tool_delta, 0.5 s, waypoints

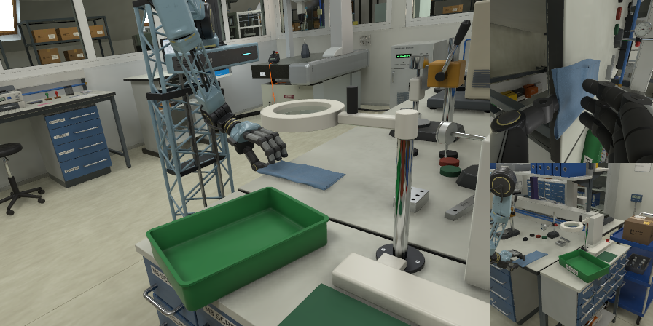R 45 386 1031, 62 50 -60, 35 -87 -35, 30, tips 0 -28 176, 30 25 178, 0 25 178, -30 25 178. Camera 407, -4 35 94, 99 11 0

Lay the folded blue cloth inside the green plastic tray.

R500491498500500500485t500508500i500491500m500491500r500491500
